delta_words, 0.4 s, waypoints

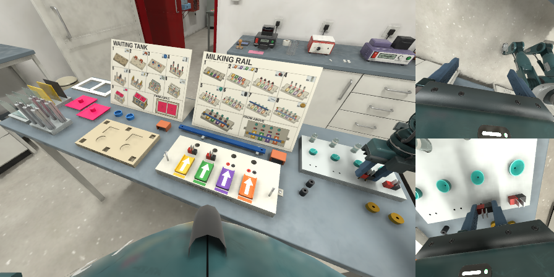R 488 427 268, 0 100 0, 93 1 -37, 31. L -472 268 106, 0 100 0, 98 0 -19, 110. Base. Head 0 45. Camera 474, 0 71 70, 100 0 0

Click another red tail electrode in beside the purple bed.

R right 1 up 11 tipaway 0 close 10
